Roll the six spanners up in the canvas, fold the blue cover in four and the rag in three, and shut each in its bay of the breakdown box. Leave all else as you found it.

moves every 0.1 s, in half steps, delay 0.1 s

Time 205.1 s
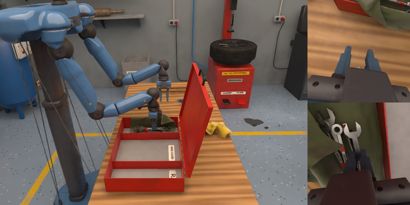C528 R493699548501600500488500401012e417653526 L510678593499593463400500503032e435647622

R510504533500494500500
R507514525502494499500
R504516515502496499500
R501516507500498500500
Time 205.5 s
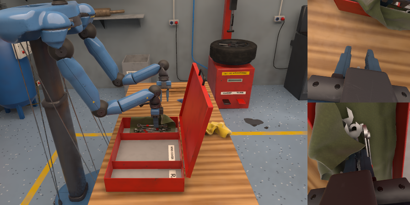C528 R496700556501600500493500400012e421651529 L510678594499593463400500503032e435647622

R500510503500498500500
hold
hold
R500502497
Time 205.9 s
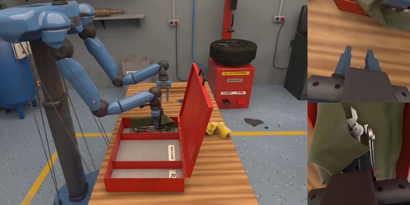C528 R496702557501600500494501400012e421651529 L510678593499593463400500503032e435647622

R500506497500500500514
R500504497500500500507
hold
hold
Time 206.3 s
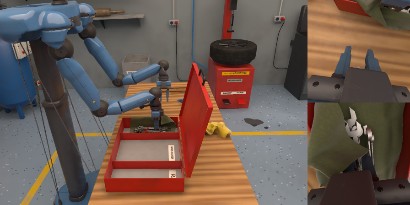C528 R496703556501600500494500400024e421651529 L510678593499593463400500503032e435647622

hold
hold
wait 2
R499496498
R499490498500500500505
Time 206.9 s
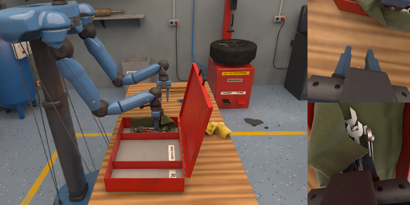C528 R496703556501600500494500400019e421651529 L510678593499593463400500503032e435647622

R498486497
R496482495
R495480496
R495480496
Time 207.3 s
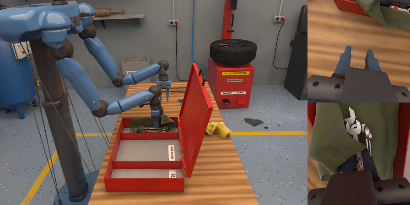C528 R495699555501600501494501400024e420651529 L510678593499593463400500503032e435647622

R492482493
R488484491
R485484491500494500500
R485486491500486500500
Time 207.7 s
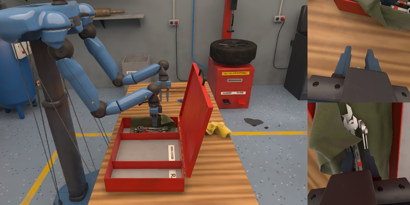C528 R493696554501600501495501400024e419652528 L510678594499593463400500503032e435647622

R484488489500476500500
R484490489500466500500
R483492488500464500500
R483490485500464500505
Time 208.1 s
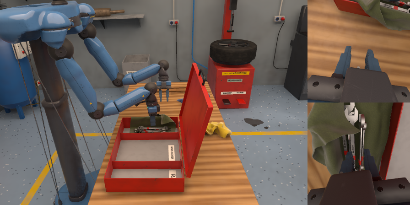C528 R490693551502600501519501402024e415653526 L510678594499593463400500503032e435647622

R485490487498466501500
R483494488498466501500
R481496489500464500500
R483496488500464500500
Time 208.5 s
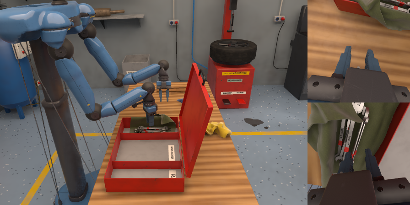C528 R486692548501600501542500409029e413654525 L510678593499593463400500503032e435647622

R483498488500464500500
R483498488500466500500 L499500498
R483498488500466500500 L499500486503500500500
R480498488500464500500 L498500468507500499500
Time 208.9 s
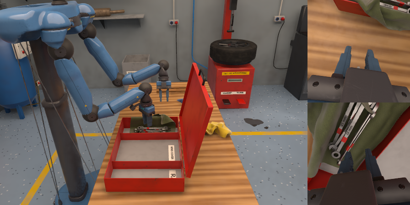C528 R482691546501600501568500427029e408655523 L510678592499593464400499502032e435647621

R480498488500464500500 L499500453510500500500
R480502488500466500500 L497500441510500500500
R482504486500466500500 L496504432512500499500
R483502488500464500505 L498506428513500500500
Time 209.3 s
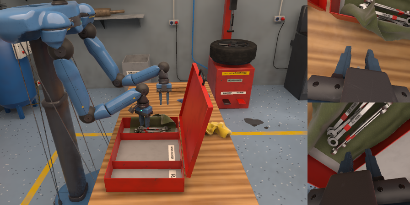C528 R478691543501600502584500445029e405656522 L509678582499596471400499503032e436646617

R483502491500464500500 L501506426513500500500
R483506491500464500500 L499506424512500499500
R484506489500466500500 L494508424512500499500
R484506489500466500500 L489512425514500499500
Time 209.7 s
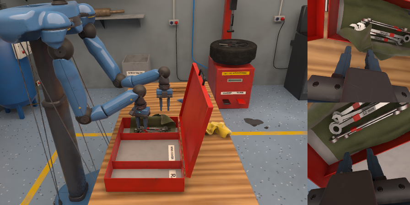C528 R474692541500600502596501471034e401656521 L509680565499598480400499502032e438643608

R485506491499470498500 L491516426514500499500
R485506494497474500500 L495518425512500499500
R488504494498480501500 L496522430512500499500
R492504496500486500503 L496526437512500499500
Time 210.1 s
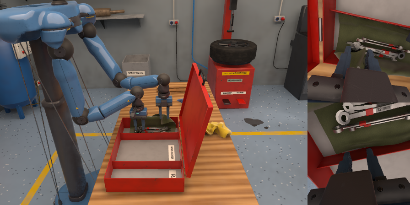C528 R471694539500600501600500494034e396657520 L508685546499600492400500502032e442637594

R496502498500492500500 L496532450510500500500
L495536464510500500500
R498500501500500500496 L497534480507500499500
L499528493504500499500
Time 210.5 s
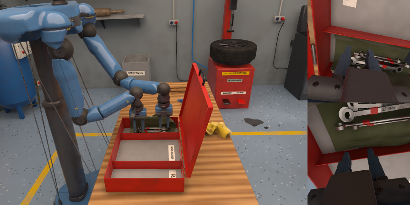C528 R471694538500600501600500498037e396657519 L507692538499600500400499502032e444632588

L499516498
hold
hold
hold
hold
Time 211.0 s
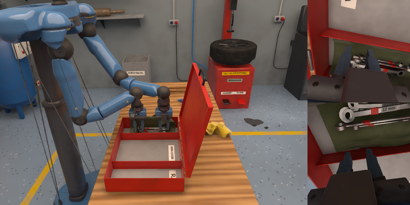C528 R470694539500600501600500498032e396657519 L507695538499600501400499502032e444631586

R500526500 L500526497
R498550501 L502550496
R497552500 L502552496
R500542500 L500542500
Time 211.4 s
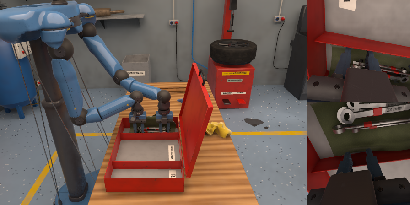C528 R470701539500600501600500498032e394657519 L507702537499600501400499502032e445629585

R500524500 L498522501
L498508501
R497500500
hold
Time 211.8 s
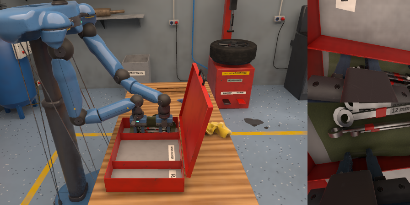C528 R470706539500600501600500498032e393657519 L507706537499600501400499502032e446628585

hold
hold
R501506502 L500508500
R505512504 L497514500
R504514502 L497514500
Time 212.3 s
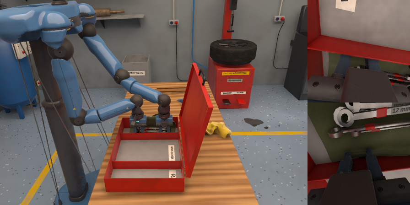C528 R470706539500600501600500498032e393657519 L507707537499600501400499502032e446628584

R503510500 L500512500
hold
R500502500
hold
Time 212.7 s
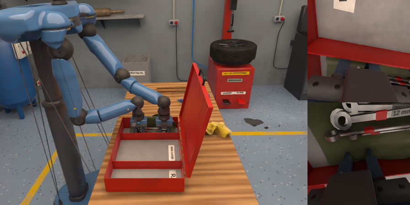C528 R471708539500600501600500498032e394657519 L507709537500600501400500502032e447627584

hold
R500502500500500500494 L498504501500500500493
hold
hold
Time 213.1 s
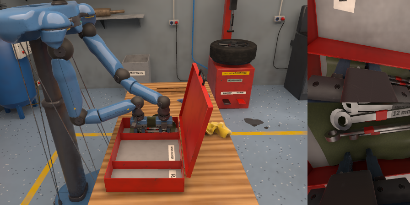C528 R471708539500600501600500498032e394657519 L507709537500600500400500502032e447627584

hold
hold
hold
hold
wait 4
